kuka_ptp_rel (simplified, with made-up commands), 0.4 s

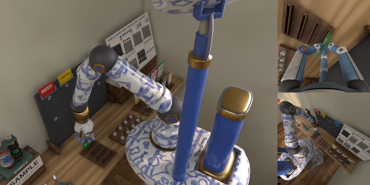R joints -30 41 -15 119 25 23 -3, 438 119 66, 0 0 -100, 100 -4 0, 0, tips 0 -10 146, 6 4 146, -6 4 146. Torso joints 590. Base. Camera -204 691 1088, 39 -65 -65, -86 -51 0

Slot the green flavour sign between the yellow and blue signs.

PTP_REL {A1 -1.21, A2 -2.44, A3 -1.51, A4 0.34, A5 -1.18, A6 2.24, A7 1.05}
GRIP(6.3)
SET_index({index_x 0.9, index_y -1.1, index_z 0.2})
SET_middle({middle_x -0.8, middle_y -0.9, middle_z 0.1})
